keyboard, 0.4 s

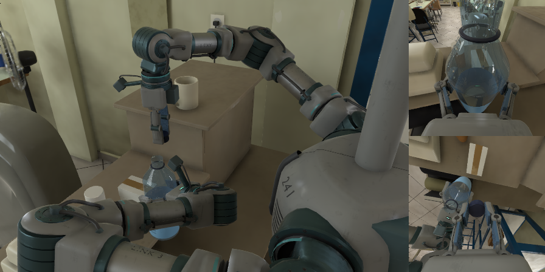R -111 413 703, 0 100 1, 24 -1 97, 32. L -127 549 645, -71 35 62, 66 1 75, 76. Base. Camera 901, -1 51 86, 100 1 0

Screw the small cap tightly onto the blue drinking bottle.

R> a2 r2 s15 x10 L> s1 x10
